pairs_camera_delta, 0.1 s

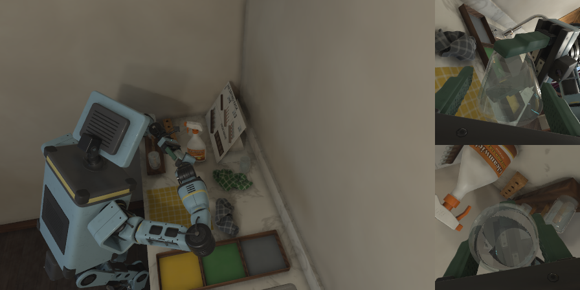R -165 73 1585, -17 -26 95, -50 85 14, 57. L -183 64 1586, 60 66 -44, -48 -14 -86, 80. Base. Camera 1396, 1 -70 -71

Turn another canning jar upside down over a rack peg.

R: position x=+0 y=+0 z=+0 rotation rx=+0.0 ry=+0.0 rz=+0.0 grip=-6 | L: grip=-6 | base forward=+0 left=+0 turn_left=+0.0
